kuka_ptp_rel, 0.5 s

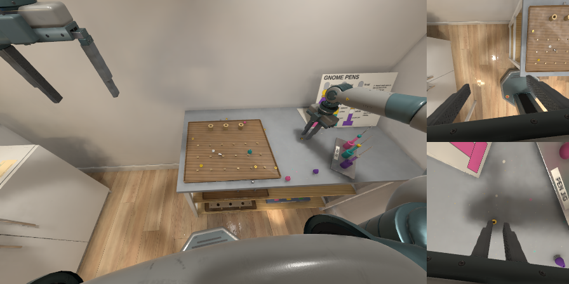R joints 82 73 -100 84 -90 73 -87, 543 -613 863, -1 0 -100, -99 -14 1, 24. L joints 114 47 -80 110 -65 109 -111, 505 249 1249, 0 0 -100, 0 -100 0, 128. Torso joints 740. Base. Camera 130 -15 1459, 61 -11 -79, -18 -98 0

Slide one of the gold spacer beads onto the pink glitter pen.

R: PTP_REL {A1 -1.23, A2 -1.05, A3 -0.04, A4 -1.46, A5 0.10, A6 -1.21, A7 -0.37}
L: PTP_REL {A1 -0.03, A2 -0.01, A3 -0.02, A4 -0.06, A5 -0.03, A6 0.00, A7 -0.06}
